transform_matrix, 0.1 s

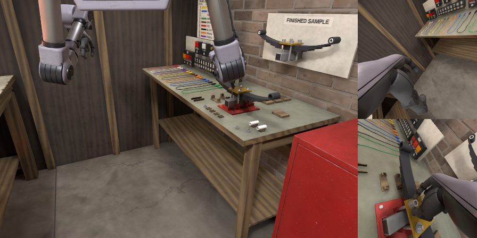R 465 -438 987, -4 -13 -99, 91 -42 2, 10, tips 12 29 124, 22 62 125, 5 45 63, -12 42 57, -28 39 52. L 441 300 1143, 0 0 -100, -100 1 0, 38, tips 15 -10 115, 24 -82 117, 5 -43 74, -11 -40 66, -27 -38 59. Base. Camera -771 -140 1353, 91 -1 -41, -1 -100 -1
right matrix: 0.414 0.909 -0.037 0.465 0.900 -0.415 -0.131 -0.438 -0.135 0.021 -0.991 0.987; gripper: 0.010; thumb: 0.012 0.029 0.124; index: 0.022 0.062 0.125; middle: 0.005 0.045 0.063; ring: -0.012 0.042 0.057; little: -0.028 0.039 0.052
left matrix: -0.007 -1.000 0.000 0.441 -1.000 0.007 0.000 0.300 0.000 0.000 -1.000 1.143; gripper: 0.038; thumb: 0.015 -0.010 0.115; index: 0.024 -0.082 0.117; middle: 0.005 -0.043 0.074; ring: -0.011 -0.040 0.066; little: -0.027 -0.038 0.059
base: 0.000 0.000 0.000

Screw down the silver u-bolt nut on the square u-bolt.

right matrix: -0.109 0.993 0.037 0.467 0.986 0.113 -0.124 -0.439 -0.127 0.023 -0.992 0.987; thumb: 0.013 0.029 0.124; index: 0.022 0.063 0.125; middle: 0.005 0.044 0.064; ring: -0.012 0.042 0.058; little: -0.028 0.039 0.053
left matrix: -0.007 -1.000 0.001 0.441 -1.000 0.007 0.001 0.300 -0.001 -0.001 -1.000 1.143; thumb: 0.016 -0.010 0.115
